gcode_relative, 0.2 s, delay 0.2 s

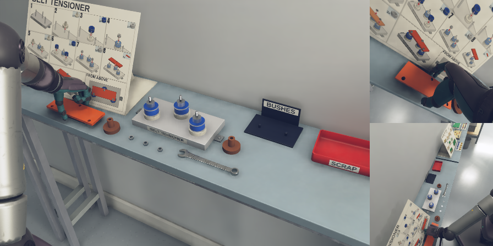R 535 304 906, 0 0 -100, 100 0 0, 68, tips 15 5 125, 24 88 125, 6 88 126, -10 40 66, -22 40 60. Base. Camera -100 -523 1641, 64 43 -64, 52 -85 -6

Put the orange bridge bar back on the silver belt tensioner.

G91 G1 X0.0 Y0.0 Z0.0 A0.0 B0.0 C0.0 S56.5
M100 (thumb) 0.1 1.6 0.0
M100 (index) 0.0 -2.4 0.0
M100 (middle) 0.0 -2.3 0.0
